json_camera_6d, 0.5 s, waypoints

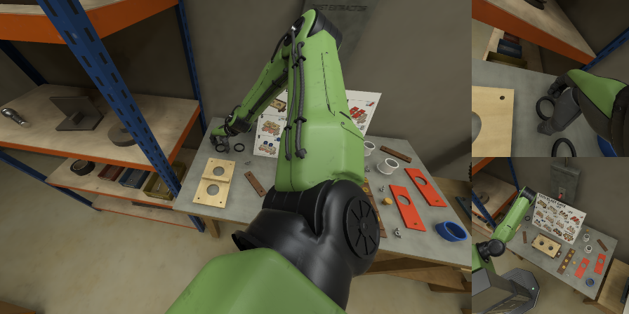R -70 -49 747, 0 62 78, -74 -53 42, 66, tips 15 6 125, 24 87 125, 6 87 125, -10 40 66. Base. Head -49 52. Camera 570, 0 -62 -78
{"arm": {"position": [-0.070, -0.049, 0.747], "rotation": [-0.674, 0.580, -0.458, -0.739, -0.528, 0.419], "gripper": 0.066, "thumb": [0.015, 0.006, 0.125], "index": [0.024, 0.087, 0.125], "middle": [0.006, 0.087, 0.125], "ring": [-0.010, 0.040, 0.066]}, "base": [0.000, 0.000, 0.000], "head": [-0.849, 0.900]}

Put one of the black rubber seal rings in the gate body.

{"arm": {"position": [-0.070, -0.049, 0.747], "rotation": [-0.674, 0.580, -0.458, -0.739, -0.528, 0.419], "gripper": 0.051, "thumb": [0.015, 0.013, 0.125], "index": [0.024, 0.077, 0.125], "middle": [0.006, 0.077, 0.125], "ring": [-0.010, 0.040, 0.066]}, "base": [0.000, 0.000, 0.000], "head": [-0.849, 0.900]}
